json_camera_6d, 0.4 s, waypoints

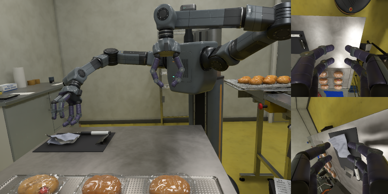R -370 101 921, -4 80 -59, 37 56 74, 50, tips 22 -35 176, 22 34 176, -22 34 176, -22 -34 176. L 89 -56 828, 4 100 9, 99 -3 -11, 30, tips 22 25 176, 22 -25 176, -22 -25 175, -22 25 175. Camera 1192, -5 -98 -20
{"right": {"position": [-0.370, 0.101, 0.921], "rotation": [-0.929, 0.192, 0.317, 0.369, 0.563, 0.739], "gripper": 0.050, "thumb": [0.022, -0.035, 0.176], "index": [0.022, 0.034, 0.176], "middle": [-0.022, 0.034, 0.176], "ring": [-0.022, -0.034, 0.176]}, "left": {"position": [0.089, -0.056, 0.828], "rotation": [0.103, -0.093, 0.990, 0.994, -0.032, -0.107], "gripper": 0.030, "thumb": [0.022, 0.025, 0.176], "index": [0.022, -0.025, 0.176], "middle": [-0.022, -0.025, 0.175], "ring": [-0.022, 0.025, 0.175]}}

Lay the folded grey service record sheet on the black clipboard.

{"right": {"position": [-0.367, 0.088, 0.905], "rotation": [-0.683, 0.306, 0.663, 0.730, 0.299, 0.614], "gripper": 0.056, "thumb": [0.022, -0.038, 0.176], "index": [0.022, 0.037, 0.176], "middle": [-0.022, 0.037, 0.176], "ring": [-0.022, -0.038, 0.176]}, "left": {"position": [0.090, -0.055, 0.828], "rotation": [0.103, -0.094, 0.990, 0.994, -0.031, -0.107], "gripper": 0.031, "thumb": [0.022, 0.024, 0.176], "index": [0.022, -0.025, 0.176], "middle": [-0.022, -0.025, 0.175], "ring": [-0.022, 0.025, 0.175]}}
